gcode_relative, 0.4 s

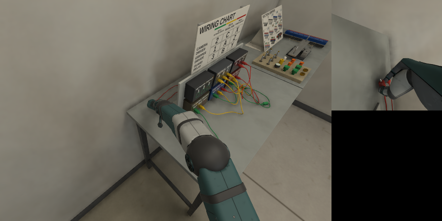R 330 752 20, 58 23 -78, -36 93 1, 5, tips 15 32 124, 16 59 125, 7 45 63. Base. Head 53 49. Camera -12 235 698, 40 52 -75, 79 -61 0

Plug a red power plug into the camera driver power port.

G91 G1 X-34.8 Y-16.8 Z0.3 A-2.8 B7.0 C-3.6 S0.0
